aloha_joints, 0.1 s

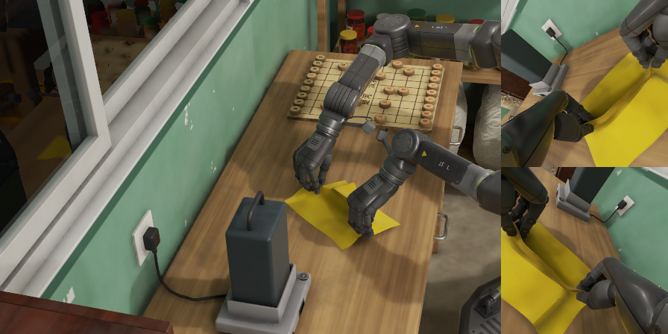R joints 77 69 -75 103 64 -49 26, 556 -333 22, 2 1 -100, 97 24 2, 0, tips 15 37 126, 22 49 125, 5 49 126, -12 47 122, -28 49 109. L joints 88 -5 -89 78 40 -80 79, 544 -152 22, 2 -1 -100, -99 13 -2, 0, tips 17 -37 126, 27 -50 126, 5 -51 126, -13 -47 122, -27 -49 109. Torso joints 169. Camera 1343 968 1153, -35 -74 -57, -88 47 -7
[1.532, -0.082, -1.557, 1.362, 0.695, -1.400, 1.382, 0.00, 0.017, -0.037, 0.126, 0.027, -0.050, 0.126, 0.005, -0.051, 0.126, -0.013, -0.047, 0.122, -0.027, -0.049, 0.109, 1.347, 1.200, -1.317, 1.794, 1.121, -0.854, 0.455, 0.00, 0.015, 0.037, 0.126, 0.022, 0.049, 0.125, 0.005, 0.049, 0.126, -0.012, 0.047, 0.122, -0.028, 0.049, 0.109, 0.169]

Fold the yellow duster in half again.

[1.566, -0.082, -1.559, 1.370, 0.718, -1.415, 1.397, 0.00, 0.018, -0.064, 0.115, 0.020, -0.037, 0.120, 0.005, -0.042, 0.122, -0.013, -0.047, 0.122, -0.027, -0.050, 0.109, 1.372, 1.202, -1.306, 1.796, 1.143, -0.880, 0.446, 0.00, 0.018, 0.064, 0.115, 0.019, 0.035, 0.120, 0.005, 0.042, 0.123, -0.012, 0.047, 0.122, -0.028, 0.049, 0.109, 0.169]
